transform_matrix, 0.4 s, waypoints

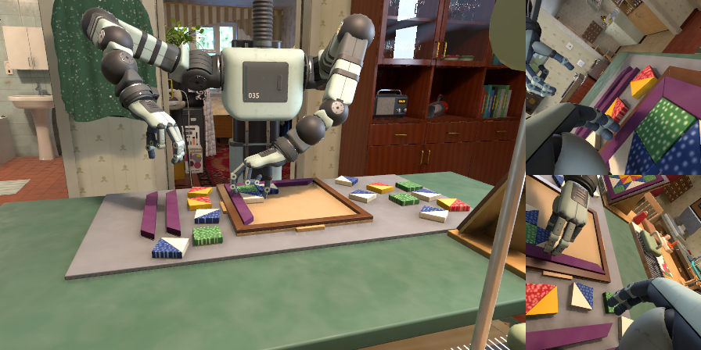R 512 -273 136, 0 1 -100, 63 77 1, 60, tips 13 3 104, 20 75 105, 5 75 105, -9 34 55. L 470 -89 37, 3 -27 -96, -10 96 -27, 60, tips 12 -2 104, 20 -75 105, 6 -75 105, -8 -33 55. Base. Camera 1229 -171 297, -95 14 -28, 14 99 1
right matrix: -0.773 0.634 0.003 0.512 0.634 0.773 0.007 -0.273 0.002 0.007 -1.000 0.136; gripper: 0.060; thumb: 0.013 0.003 0.104; index: 0.020 0.075 0.105; middle: 0.005 0.075 0.105; ring: -0.009 0.034 0.055
left matrix: -0.995 -0.100 0.027 0.470 -0.104 0.957 -0.269 -0.089 0.001 -0.271 -0.963 0.037; gripper: 0.060; thumb: 0.012 -0.002 0.104; index: 0.020 -0.075 0.105; middle: 0.006 -0.075 0.105; ring: -0.008 -0.033 0.055
base: 0.000 0.000 0.000

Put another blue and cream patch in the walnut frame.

right matrix: -0.773 0.634 0.003 0.510 0.634 0.773 0.006 -0.268 0.002 0.007 -1.000 0.134; gripper: 0.059; index: 0.020 0.076 0.105
left matrix: -0.995 -0.100 0.025 0.469 -0.103 0.964 -0.246 -0.082 0.001 -0.247 -0.969 0.044; gripper: 0.059; thumb: 0.013 -0.004 0.104; ring: -0.008 -0.034 0.055
